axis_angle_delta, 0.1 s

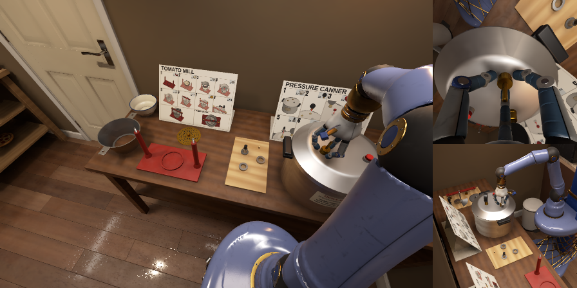R 455 -113 254, 0 0 -100, 98 22 0, 35, tips 0 -26 147, 22 13 147, -22 13 147. Base. Camera 14 168 734, 62 14 -78, 22 -98 0

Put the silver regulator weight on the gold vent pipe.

position: 0.0 0.0 0.5; gripper: 3.6; thumb: 0.0 0.0 0.0; index: 0.1 0.0 0.0; middle: 0.0 0.0 0.0
base: 0.0 0.0 0.0
